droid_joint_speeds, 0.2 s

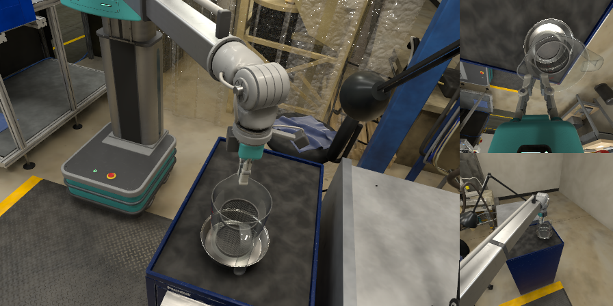R joints -47 312 312 0 -90 -63, 799 813 188, 0 0 -100, 94 35 0, 11. Torso joints 793. Camera 1250 860 609, -76 -14 -63, -27 95 12

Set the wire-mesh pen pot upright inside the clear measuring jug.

[0.00, 0.001, 0.000, 0.00, 0.00, 0.00, 0.84, 0.100]
